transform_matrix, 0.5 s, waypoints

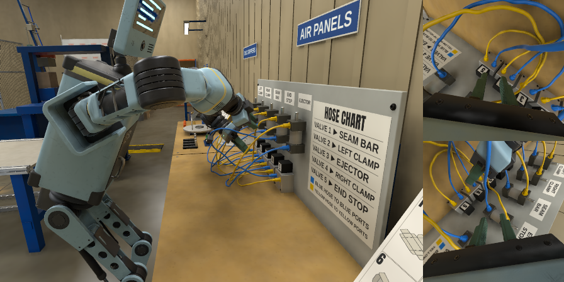R 582 -114 282, 65 54 -54, -1 72 70, 28. L 572 -39 151, 63 -37 -68, 2 89 -46, 28. Base. Camera 331 -1044 466, 10 96 -26, 99 -11 -3
right matrix: -0.764 -0.008 0.645 0.582 0.446 0.716 0.538 -0.114 -0.466 0.698 -0.543 0.282; gripper: 0.028
left matrix: -0.774 0.023 0.633 0.572 -0.275 0.888 -0.369 -0.039 -0.570 -0.460 -0.680 0.151; gripper: 0.028
base: 0.000 0.000 0.000

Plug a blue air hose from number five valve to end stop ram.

right matrix: -0.781 0.004 0.625 0.489 0.350 0.832 0.431 -0.136 -0.518 0.555 -0.651 0.330
left matrix: -0.788 0.018 0.615 0.470 -0.217 0.927 -0.305 -0.030 -0.576 -0.374 -0.727 0.226
